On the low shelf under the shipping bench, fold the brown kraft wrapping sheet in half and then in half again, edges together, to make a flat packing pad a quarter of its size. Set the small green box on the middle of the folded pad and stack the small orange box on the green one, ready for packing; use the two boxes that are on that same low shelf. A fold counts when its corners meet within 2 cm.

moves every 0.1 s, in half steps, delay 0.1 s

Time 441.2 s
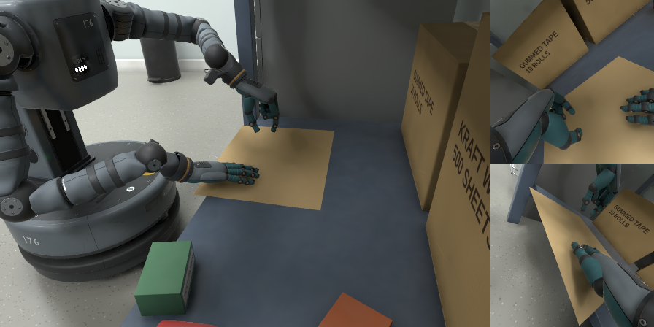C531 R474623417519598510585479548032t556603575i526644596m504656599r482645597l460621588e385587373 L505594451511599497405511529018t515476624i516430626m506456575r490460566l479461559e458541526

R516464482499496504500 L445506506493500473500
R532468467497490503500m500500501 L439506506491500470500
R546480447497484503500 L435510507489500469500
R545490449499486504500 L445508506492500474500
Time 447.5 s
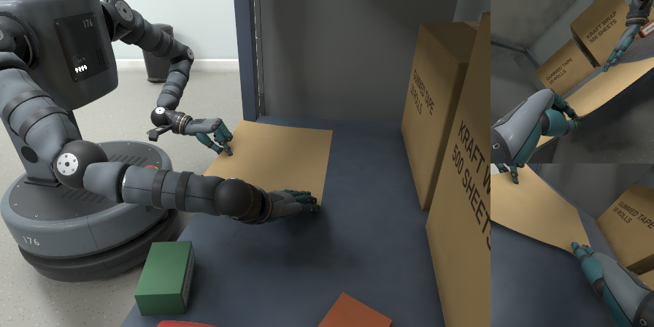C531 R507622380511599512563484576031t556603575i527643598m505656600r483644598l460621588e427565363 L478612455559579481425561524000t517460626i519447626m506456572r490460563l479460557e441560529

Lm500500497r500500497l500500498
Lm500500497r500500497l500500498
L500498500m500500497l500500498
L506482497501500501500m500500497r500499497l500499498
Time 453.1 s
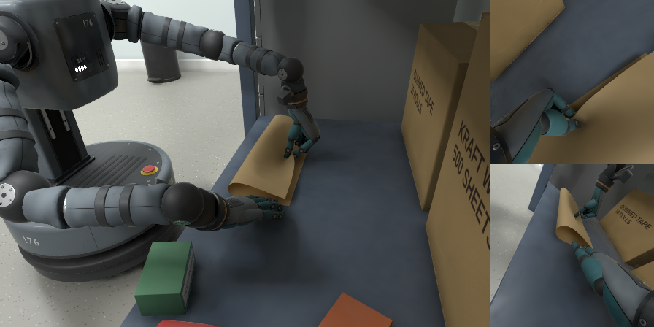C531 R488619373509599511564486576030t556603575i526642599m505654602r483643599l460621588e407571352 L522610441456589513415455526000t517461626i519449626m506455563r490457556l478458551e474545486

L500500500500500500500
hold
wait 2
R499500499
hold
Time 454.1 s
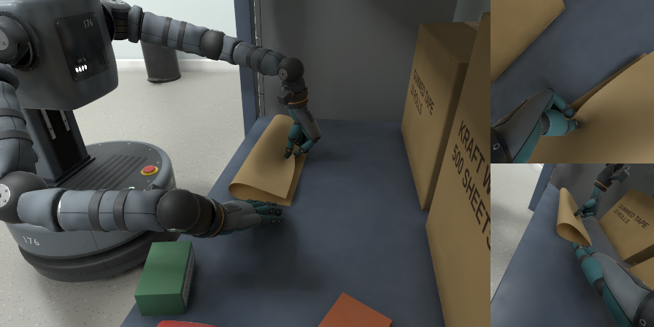C531 R487619368510599512564485576030t556603575i526642599m505654602r483643599l460621588e405570351 L522610441456589513415455526000t517461626i519448626m506455563r490457556l478458551e474544486

R500440497
R500430503
R500434523501498499500
R499450551504496496500
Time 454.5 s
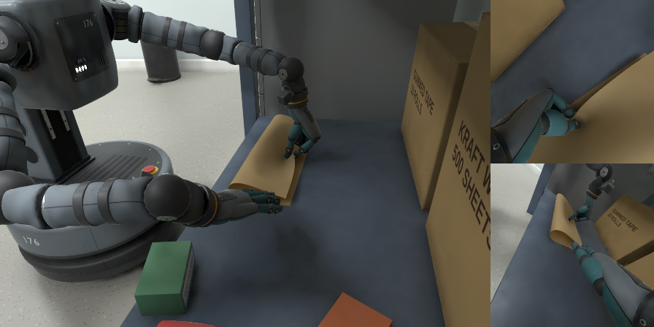C531 R487605366511599512563484576030t556603575i526642599m505654602r483643599l460621588e404567346 L522610441456589513415455526000t517461626i519448626m506455563r490457556l478458551e474544486

R500474575509492495500
R502500589510490493500
R502512595510490493500
R502512595510492493500
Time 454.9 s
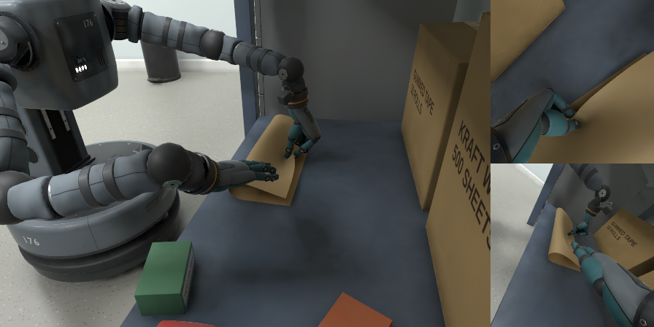C531 R487601381513598518559478578030t556603575i526642599m505654602r483643599l460621588e405569349 L522610441456589513415455526000t517461626i519448626m506455563r490457556l478458551e474544486

R502514595511490492500
R502514595511490492500
R507516593511492492500
R514518589511494492500
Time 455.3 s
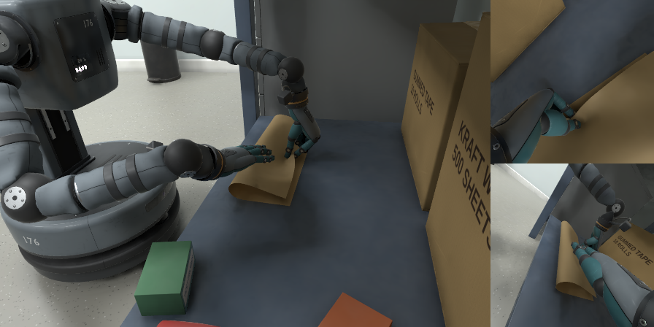C531 R487604402517595526552469580030t556603575i526642599m505654602r483643599l460621588e406575357 L522610441456589513415455526000t517461626i519448626m506455563r490457556l478458551e474544486

R518522582511498492500
R520522573511500492500
R519520560510500493500
R517516550509500495500
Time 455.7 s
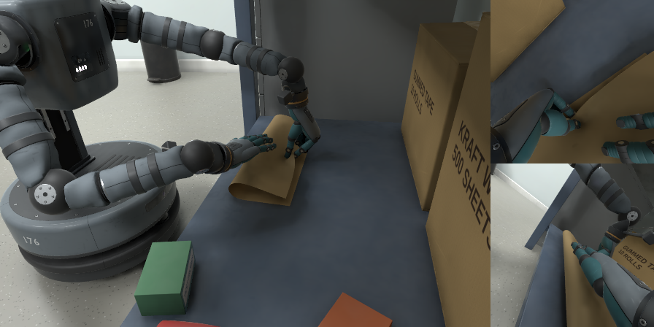C531 R491609421521591535548459578030t556603575i526642599m505654602r483643599l460621588e409580368 L522610441456589513415455526000t517461626i519448626m506455563r490457556l478458551e474544486

R511510534
hold
R500500500501500499500
hold
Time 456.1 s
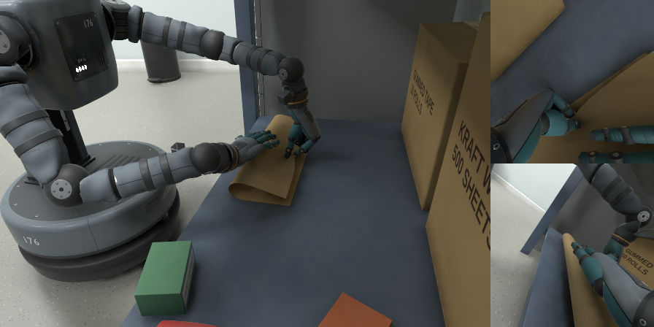C531 R494611429523589539546455576030t556603575i526642599m505654602r483643599l460621588e411581373 L522610441456589513415455526000t517461626i519448626m506455563r490457556l478458551e474544486

hold
R500518500501500499500 L497504500
R500540500 L497508500
R500546503501500499500
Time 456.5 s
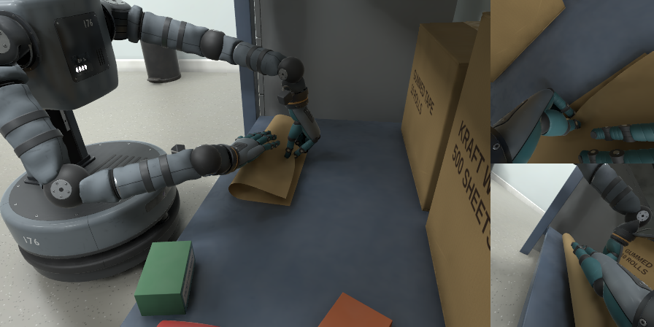C531 R494613428524589539546454576030t556603575i526642599m505654602r483643599l460621588e411581374 L522610441457589513415455526000t517461626i519449626m506455563r490457556l478458551e474544486

R500546503
R500546500
R500544500
R500538500 L496508501
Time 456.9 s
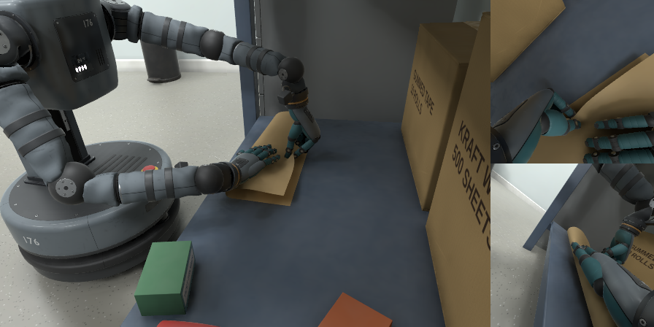C531 R494623429524588540546453576030t556603575i527642599m505654602r483643599l460621588e411582377 L522610441457589513415455526000t517461626i519449626m506455563r490457556l478458551e474545486

R500528500
R500516500
hold
hold
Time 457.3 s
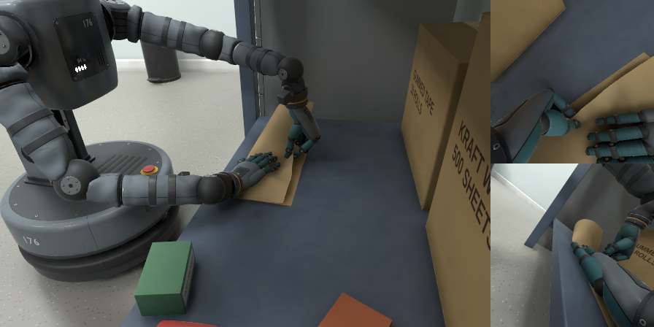C531 R494628429525588541545452575030t557603575i527642598m505654602r483643599l461621588e412582380 L522610441457589513415455526000t517461626i519449626m506455563r490457556l478458551e474545486

hold
hold
hold
R499492499
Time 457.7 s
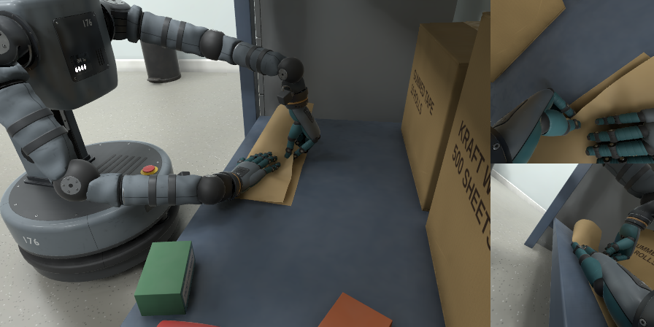C531 R494628429525588541545452575030t557603575i527642598m505654602r483643599l461621588e412582380 L522610441457589513415455526000t517461626i519449626m506455563r490457556l478458551e474545486

R497468497
R499444496
R499432490499500501500
R499428470490500507500
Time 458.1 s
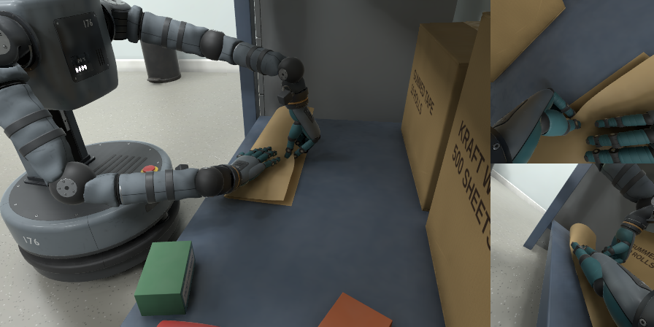C531 R494622428524588540546453576030t557603575i527642599m505654602r483643599l460621588e411582377 L522610441457589513415455526000t517461626i519449626m506455563r490457556l478458551e474545486

R498440463487500510500
R499472479491500505500
R499494496
hold
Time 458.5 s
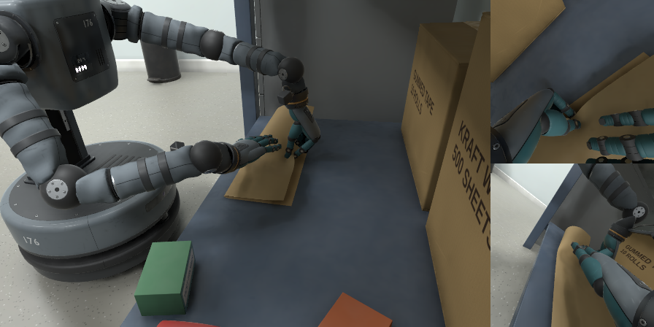C531 R494611422520592533548461579030t557603575i527642599m505654602r483643599l460621588e412579370 L522610441457589513415455526000t517461626i519449626m506455563r490457556l478458551e474545486

hold
L500500500500500500500
hold
hold
L497500500
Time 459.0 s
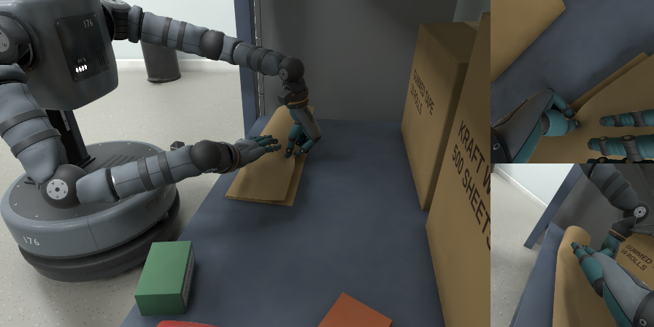C531 R494611422520592533548461579030t557603575i527642599m505654602r483643599l460621588e412579370 L522610441456589513415455526000t517461626i519449626m506455563r490457556l478458551e474545486

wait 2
R498490477494500503500
R498480455491500505500
R500476448490498507500
R498478446490498507500
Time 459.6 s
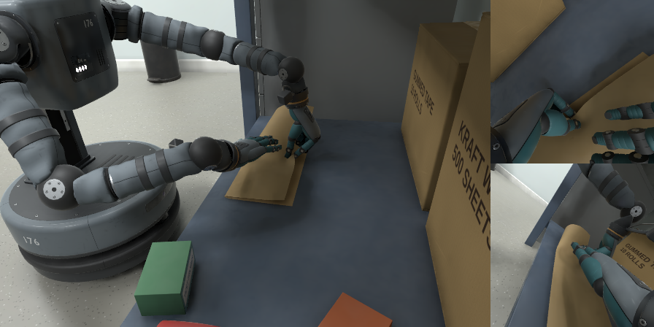C531 R494609417519594530549465580030t557603575i527642599m505654602r483643599l460621588e413577367 L522610441457589513415455526000t517461626i519449626m506455563r490457556l478458551e474544486

R497484431489498505500
R500488414489496505500
R500490405489496508500
R500490405489496508500
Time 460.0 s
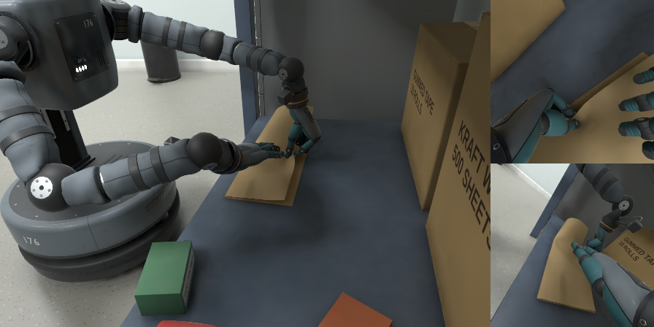C531 R494605402514596523548474584030t557603575i526642599m505654602r483643599l460621588e414572359 L522610441457589513415455526000t517461626i519449626m506455563r490457556l478458551e474544486

R499492407487496507500
R499492407487496507500
R499498409487496507500
R497508416489496505500
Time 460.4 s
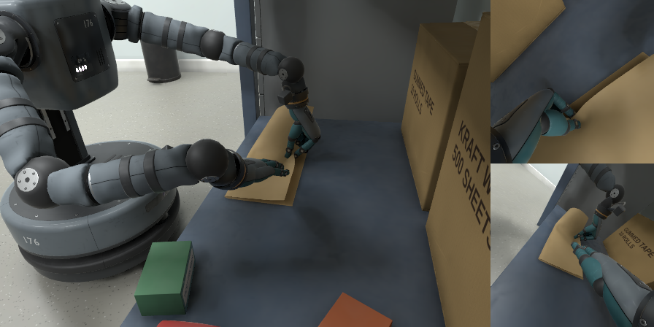C531 R494603378507599513546485587030t557603575i526642599m505654602r483643599l460621588e418563352 L522610441457589513415455526000t517461626i519449626m506455563r490457556l478458551e474544486

R491524433
R490538452
R489540466
R492534477
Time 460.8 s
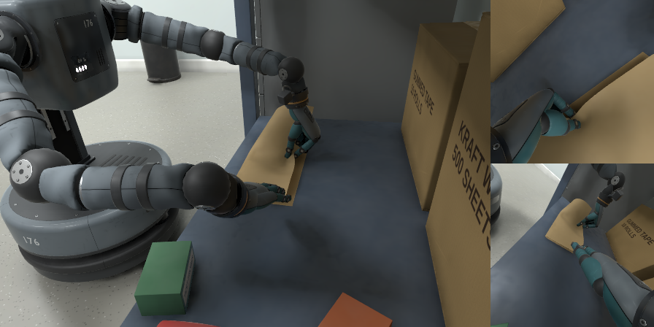C531 R492608365505599510545489588030t557603575i526642599m505654602r483643599l460621588e419561351 L522610441457589513415455526000t517461626i519449626m506455563r490457556l478458551e474544486

R495518489
R499504496
hold
hold
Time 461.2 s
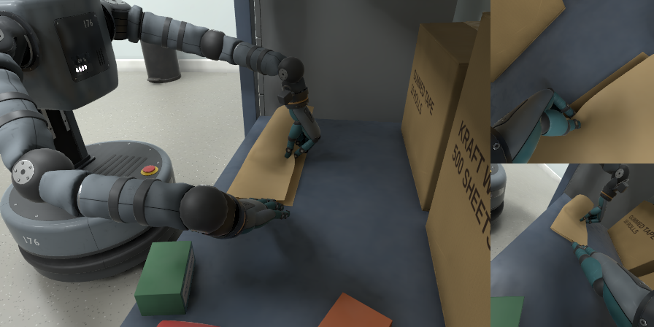C531 R492613362505599509545489588030t557603575i526642599m505654602r483643599l460621588e419561351 L522610441457589513415455526000t517461626i519449626m506455563r490457556l478458551e474544486

hold
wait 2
R497498503
hold
hold
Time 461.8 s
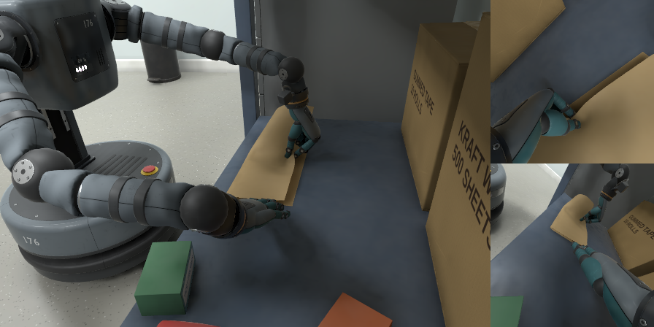C531 R491613362505599509545490588030t557603575i526642599m505654602r483643599l460621588e419561351 L522610441457589513415455526000t517461626i519449626m506455563r490457556l478458551e474544486

hold
R501508507501502499500 L496484501
R503516511504504499500 L494468503
R503520514504504499500 L493458504501502499500
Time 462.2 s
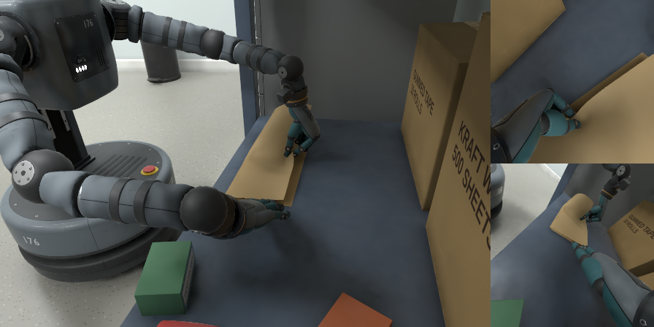C531 R492614363506599510546489588030t557603575i526642599m505654602r483643599l460621588e419562351 L522608441457589513415455526000t517461626i519448626m506455563r490457556l478458551e474544487

R501522516504502499500 L490458504
R503520514503502497500 L487462504
R503516511503504497500 L487470504
R500508506 L493482504
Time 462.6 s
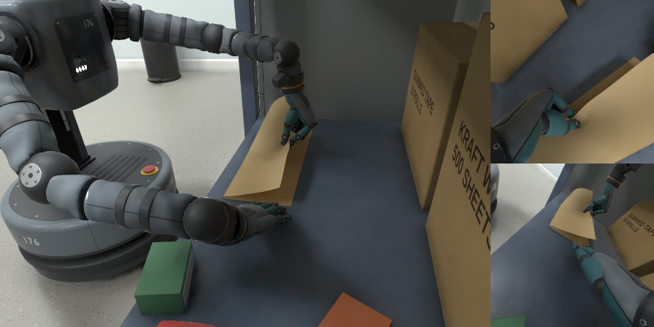C531 R493619366507599513548485586030t557603575i526642599m505654602r483643599l460621588e419564354 L520600441457589514415455527000t517461626i519448626m506455563r490457556l478458551e474541491

hold
hold
hold
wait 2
R504500521501500499500
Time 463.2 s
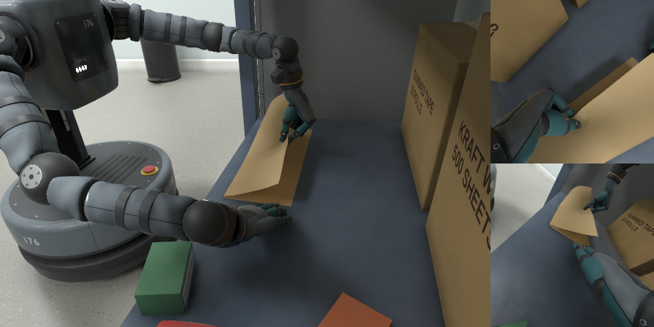C531 R493620366507599513549485586030t557603575i526642599m505654602r483643599l460621588e419565354 L519598442457589514415455527000t517461626i519448626m506455563r490457556l478458551e474540492

R511502540
R513502551503498497500
R513502554
R512506550503500497500
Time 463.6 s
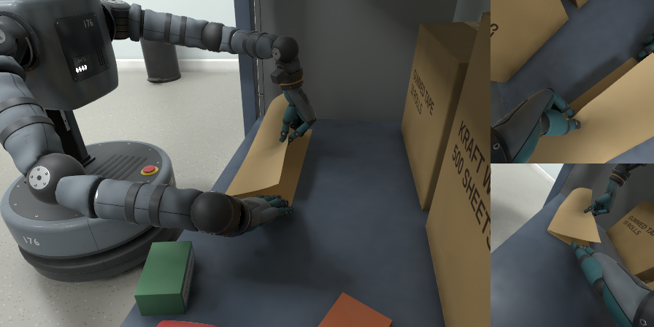C531 R495620375509598515548483586030t557603575i526642599m505654602r483643599l460621588e419566357 L519598442457589514415455527000t517461626i519448626m506455563r490457556l478458551e474540492

R511512540503500497500
R505518526
R501522510 L500500500
R497518503 L507506496
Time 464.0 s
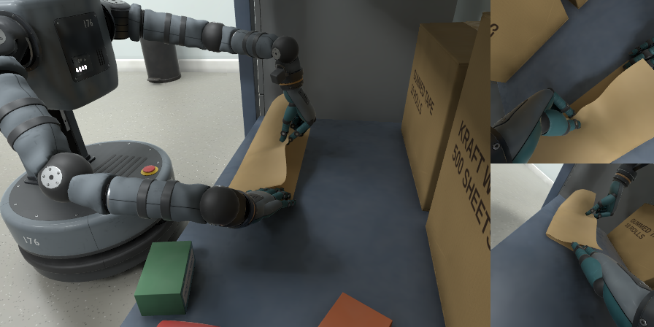C531 R497623382510598517548480586031t557603575i526643598m505655600r483643598l460621588e421569361 L519598442457589514415455527000t517461626i519448626m506455563r490457556l478458551e474540492

Ri500496504r500498503 L516514493
Ri500494506r500495506 L521518493
Ri500492508 L521518493500498500500
Ri499490510r500495506 L517520495
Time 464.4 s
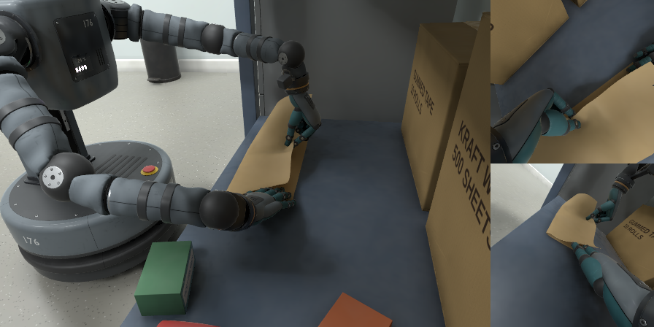C531 R498623383512597519547478585031t556603575i526643597m505655600r483644599l460621588e421569361 L524602440456589514415454526000t517461626i519448626m506455563r490457556l478458551e475541486

Ri499489511r500495507 L513524496
L509526497
R494514497r499494506 L507524499
Rr499502497 L503514500
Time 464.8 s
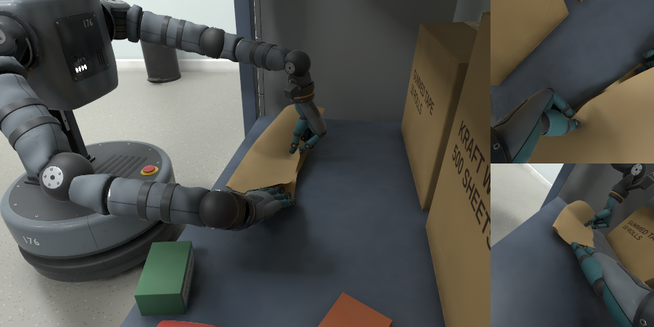C531 R498623383512597520547477585029t556603575i526641600m505654602r483642601l460621588e421569361 L526607440456589513415454526000t517461626i519448626m506455563r490457556l478458551e475543481

Rr498505494
Ri499492507
R494514497493500507500i499493507r499505494
Ri499493507r501502497
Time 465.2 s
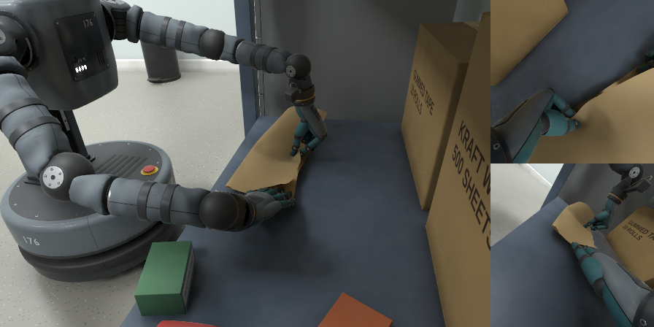C531 R498623383512597520547477585030t556603575i526642599m504654601r481646596l460621588e421569361 L526608440457589513415455526000t517461626i519448626m506455563r490457556l478458551e474543481

R494512497i499492507r501499501
Ri499492507r501497503
Ri499492508r501496504
Ri499490510
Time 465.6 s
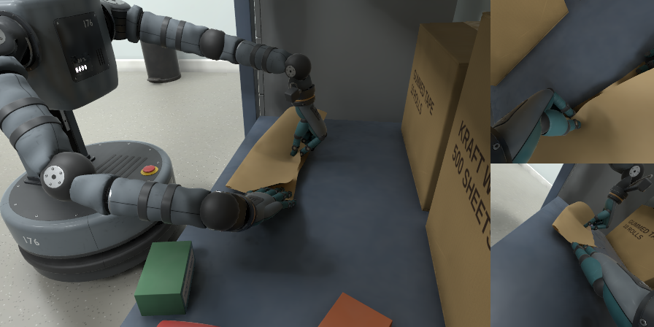C531 R498623383511597520547477585031t556603575i526643597m504655600r483645598l460621588e421569361 L526608440457589513415455526000t517461626i519448626m506455563r490457556l478458551e474543481

Ri499491509
Ri499491509
Ri499491509
hold
R494514497493496504500 L500500500
R496516493494490506500i499491510 L501500501
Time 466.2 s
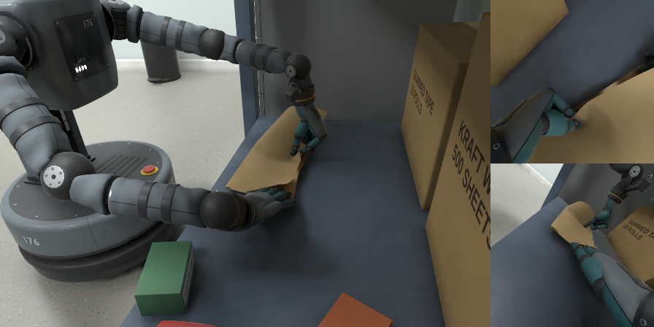C531 R498623383512597520547477585031t556603575i526643598m504655601r483644598l460621588e421569361 L526608440457589513415455526000t517461626i519448626m506455563r490457556l478458551e474543481

R496518493496488507500i499490510 L503502500499502501500
R493516496494492506500i500489511r500498503 L500508500
R492514497i501493507r501497505 L497512500
Ri503495505r502495506 L497514500
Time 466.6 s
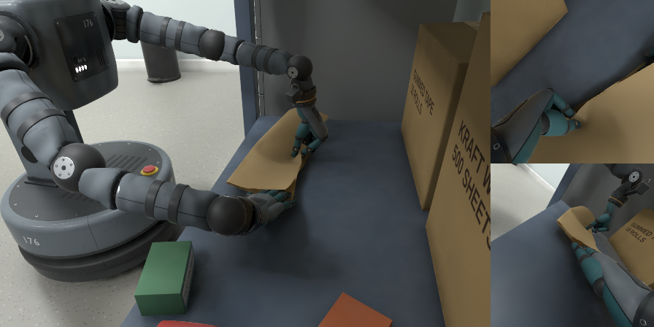C531 R498623382510597522542476587031t556603575i525643598m503655600r482644598l460621588e426566363 L527609440456589513415454527000t517461626i519448626m506455563r490457556l478458551e474543480

Ri504496503r502494507 L499510501
Ri504496503r502494506 L499510501
Ri504495505r502496504
Ri503493507r500503496
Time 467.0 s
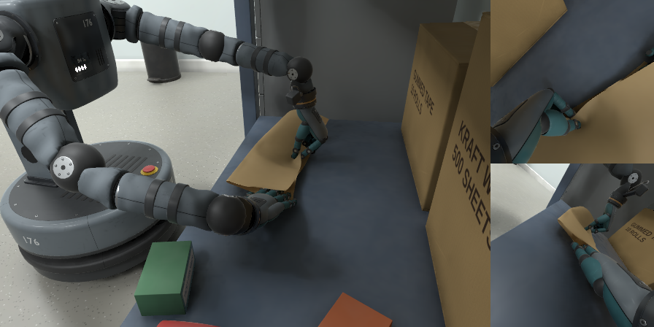C531 R498623382510597522543476587031t556603575i528642598m504655600r483644599l460621588e426566363 L527610440456589513415454527000t517461626i519449626m506455563r490457556l478458551e474544479

Ri500497503r500505494
Ri498497504r499505494
Ri497495506r499505494
Rr499499500
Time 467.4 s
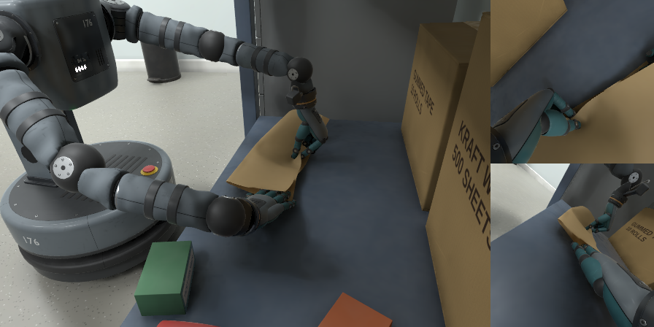C531 R498624382510597521543476587032t556603575i527645596m503657598r483648594l460621587e426566363 L527610440456589513415454527000t517461626i519449626m506455563r490457556l478458551e474544479

Ri498491510r500497504
Ri498489512r500494507
Ri499488512
Ri500491509
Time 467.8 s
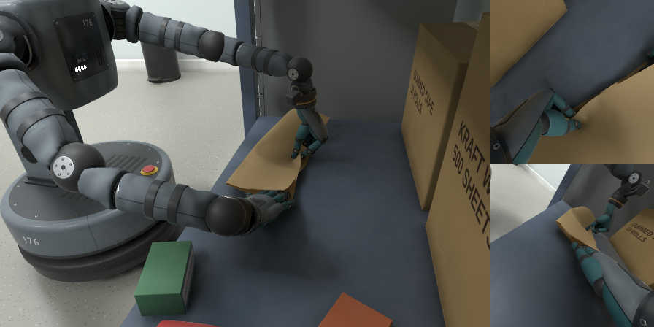C531 R498623382510597522542476587031t556603575i526643598m503655600r482645598l460622587e426566363 L527610440456589513415454527000t517461626i519449626m506455563r490457556l478458551e474544479

Ri501496504 L496510501
hold
Ri501495504
R493502498493498504500i501495505 L496510501501498499500
R493490498i501493507
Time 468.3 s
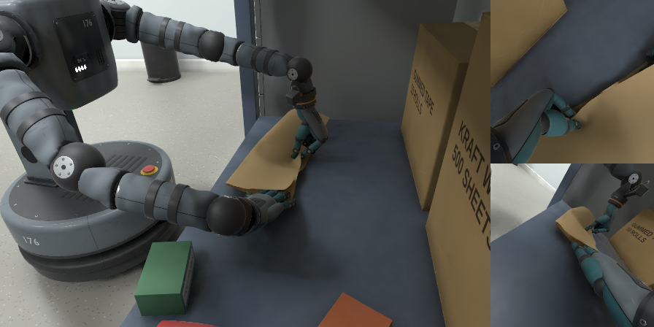C531 R498624382510597522542476587031t556603575i526643597m504656600r483645597l460622587e426566363 L527610440456589513415454527000t517461626i519449626m506455563r490457556l478458551e474544479

R489482486491498505500i501493508
R486480469491500505500i500498502 L497510503
R484482452491504503500i499502498
R480482442491506503500
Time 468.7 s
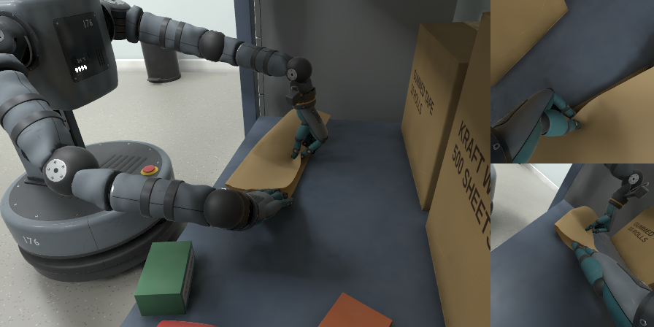C531 R496620377507598517543482589028t556603575i527638603m505654602r482643600l460622587e422565358 L527610440457589513415455527000t517462626i519450626m506455563r490457556l478458551e474544479

R479484440493508504500
R483484444493508504500i500501499
R488488467
hold
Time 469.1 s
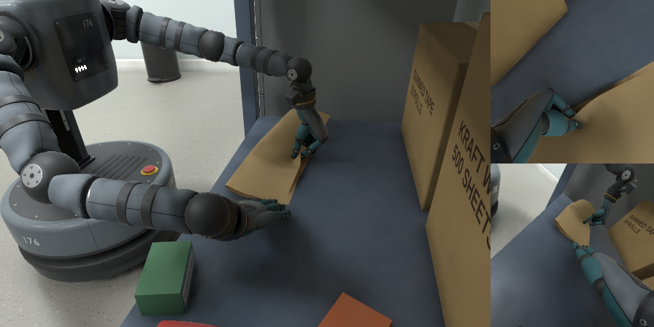C531 R492617365506599511548487587029t556603575i526641600m505654602r482643600l460622587e419564353 L527610440457589513415455527000t517462626i519449626m506455563r490457556l478458551e474544479

R500498500
hold
hold
L499500501500500500500
